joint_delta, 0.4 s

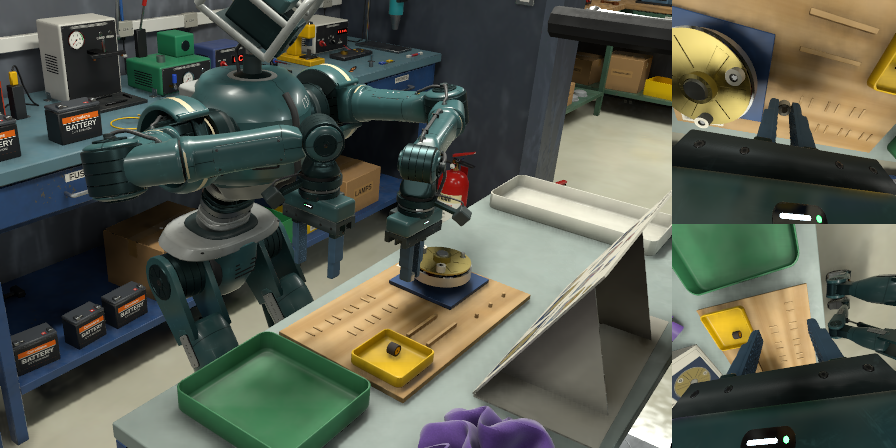R joints 111 54 -96 106 -75 98 -37, 431 -245 1034, 0 -1 -100, -100 0 0, 60. L joints 100 4 -97 75 101 -86 70, 480 -43 955, 0 0 -100, 0 -100 0, 16. Torso joints 353. Base. Camera 1088 -1006 1575, -57 70 -42, 76 65 4

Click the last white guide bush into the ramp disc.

R498501499501498498500500 L537599520547521457452484 T502 B500500500
